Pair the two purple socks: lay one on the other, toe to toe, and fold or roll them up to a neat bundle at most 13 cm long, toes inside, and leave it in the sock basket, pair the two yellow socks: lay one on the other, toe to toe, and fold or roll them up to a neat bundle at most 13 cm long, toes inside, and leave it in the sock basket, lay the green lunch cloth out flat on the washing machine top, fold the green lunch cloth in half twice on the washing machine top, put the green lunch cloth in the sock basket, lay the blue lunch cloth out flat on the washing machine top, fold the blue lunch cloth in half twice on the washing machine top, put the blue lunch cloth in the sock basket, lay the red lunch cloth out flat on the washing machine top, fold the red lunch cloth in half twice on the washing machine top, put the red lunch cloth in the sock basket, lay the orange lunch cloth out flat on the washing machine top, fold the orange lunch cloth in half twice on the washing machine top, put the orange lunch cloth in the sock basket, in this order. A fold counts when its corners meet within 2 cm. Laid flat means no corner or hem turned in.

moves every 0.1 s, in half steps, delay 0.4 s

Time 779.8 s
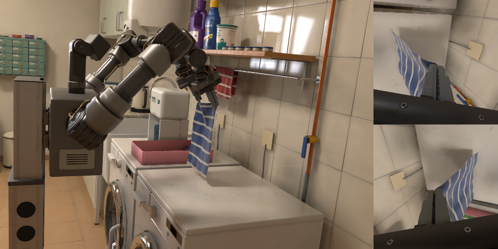C511 R536546620546585526426553459002e488491542 L521546661552585510583447516002e435491689

R556504518504506490500 L554504520502494490500
R554504518506506490500 L554506520502496490500
R554508518506506490500 L552506518502496490500
R552508516504506490500 L550506518502494490500
R546508514504506492500 L546506514502494492500
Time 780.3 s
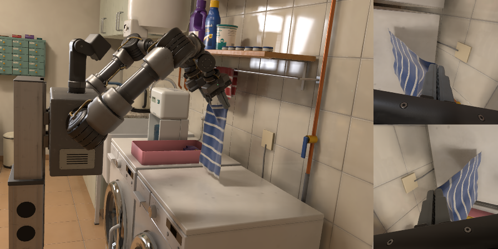C511 R548548623552581526428558462002e491494546 L533548665557581514579442519002e440494687

R538506512504504494500 L538508514502496492500
R532508510504504494500 L530508512502496494500
R524508506 L522508508502496494500
R514510504502502496500 L514510504
R504512500502502498500 L504512502500498498500
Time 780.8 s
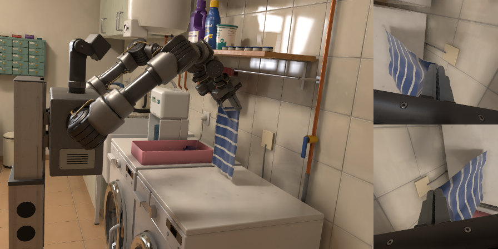C511 R561549627559576527430564468002e495499553 L545549669562577518574436521002e447499684

R494514498500502500500 L496514498500498500500
R486518496 L486518496
R482522494500502502500 L480522494500498502500
R480526490500502502500 L478526494
R478526488498502504500 L478526492498498504500
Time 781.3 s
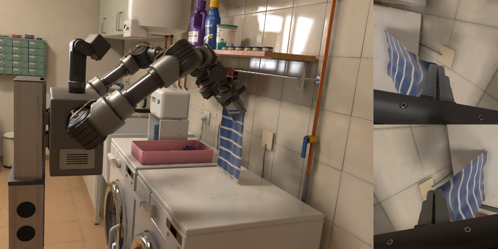C511 R565553628561574526432567471002e497502554 L549553670564575520571433522002e450502683

R484518492 L484518494
hold
hold
hold
hold
